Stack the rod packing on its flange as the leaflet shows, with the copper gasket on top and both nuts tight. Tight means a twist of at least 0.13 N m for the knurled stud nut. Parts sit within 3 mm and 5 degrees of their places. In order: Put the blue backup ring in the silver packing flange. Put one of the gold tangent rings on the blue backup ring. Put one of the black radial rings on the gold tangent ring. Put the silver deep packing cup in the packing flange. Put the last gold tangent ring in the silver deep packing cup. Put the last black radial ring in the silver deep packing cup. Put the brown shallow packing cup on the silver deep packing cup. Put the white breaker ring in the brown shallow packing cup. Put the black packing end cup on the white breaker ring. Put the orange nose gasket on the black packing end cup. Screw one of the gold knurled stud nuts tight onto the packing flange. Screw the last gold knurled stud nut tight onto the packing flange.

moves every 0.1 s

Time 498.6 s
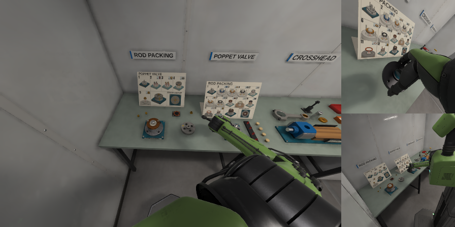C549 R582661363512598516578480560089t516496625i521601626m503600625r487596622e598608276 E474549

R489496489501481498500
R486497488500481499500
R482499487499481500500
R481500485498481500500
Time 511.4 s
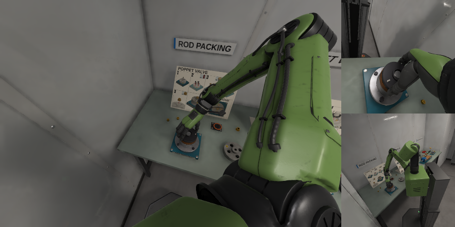C549 R525632328496600492414492450089t517496625i521600626m503599625r487595622e574525324 E474549

R500500499t499531501i499485502m500488500
R500501500t500513502i500494501m500495500r500499500
R499501500500500500500t500499500i500501500m500501500r500501500
Rt500499500i500502500m500502500r500502500
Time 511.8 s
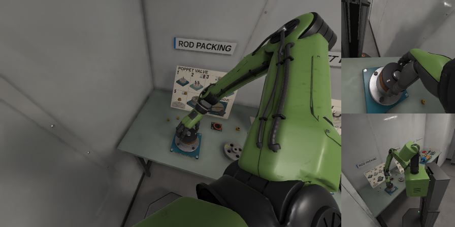C549 R525632328496600493414493449092t517494625i521601626m503600625r487595622e574524324 E474549

Rt500498499i500503499m500503500r500504500
Rt500498499i500504499m500504500r500505500
Rt499490496i500512495m501511497r500515497
Rt498489496i500514494r500514497
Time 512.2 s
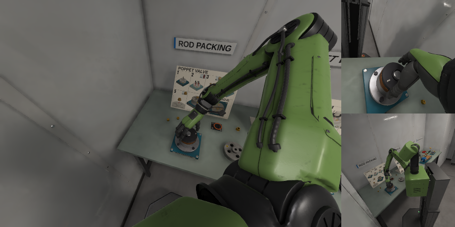C549 R525632328496600493414492450096t517490623i521605625m503606625r487603621e574525324 E474549

Ri500509495
Rt499497498r501503499
hold
R500499500
